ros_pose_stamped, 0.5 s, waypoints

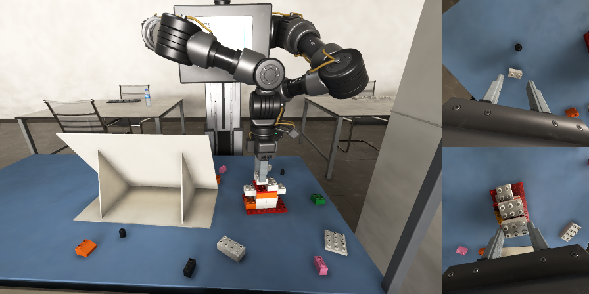R 452 96 119, 0 0 -100, 100 4 0, 46. L 221 182 66, 1 -1 -100, 70 -71 1, 47. Base. Camera 996 -26 436, -92 1 -38, 2 100 -2
right_pose: {position: {x: 0.4523, y: 0.0956, z: 0.1194}, orientation: {x: 0.693, y: 0.721, z: -0.001, w: 0.001}}
right_gripper: {position: 0.0463}
left_pose: {position: {x: 0.2207, y: 0.1819, z: 0.0657}, orientation: {x: 0.925, y: 0.381, z: 0.002, w: 0.004}}
left_gripper: {position: 0.0466}
base: {forward: 0.0000, left: 0.0000, turn_left: 0.000}

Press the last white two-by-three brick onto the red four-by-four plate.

right_pose: {position: {x: 0.4527, y: 0.0963, z: 0.1058}, orientation: {x: 0.693, y: 0.721, z: 0.000, w: 0.001}}
right_gripper: {position: 0.0364}
